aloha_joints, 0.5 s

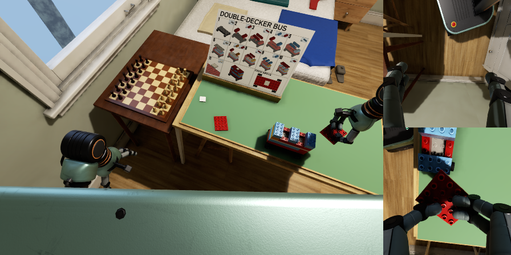R joints -1 61 91 61 -90 10, 414 -541 175, 0 0 -100, 99 -16 -1, 15, tips 0 -17 129, 12 15 130, -12 15 131. L joints -25 12 141 11 -115 -11, 258 256 152, 0 0 -100, -93 36 0, 126, tips 0 75 145, 12 -74 147, -12 -74 147. Torso joints 790. Base. Camera 115 0 772, 46 1 -89, 2 -100 0
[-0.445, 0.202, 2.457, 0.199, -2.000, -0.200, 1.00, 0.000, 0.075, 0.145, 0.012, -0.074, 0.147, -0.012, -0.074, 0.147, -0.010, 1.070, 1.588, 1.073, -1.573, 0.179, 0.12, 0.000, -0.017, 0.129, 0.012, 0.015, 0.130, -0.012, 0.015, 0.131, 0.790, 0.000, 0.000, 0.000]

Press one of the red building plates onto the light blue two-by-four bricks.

[-0.445, 0.203, 2.457, 0.200, -1.999, -0.199, 1.00, 0.000, 0.075, 0.145, 0.012, -0.074, 0.147, -0.012, -0.074, 0.147, 0.006, 0.976, 1.710, 0.985, -1.662, 0.859, 0.00, 0.000, -0.012, 0.127, 0.012, 0.013, 0.129, -0.012, 0.013, 0.129, 0.790, 0.000, 0.000, 0.000]
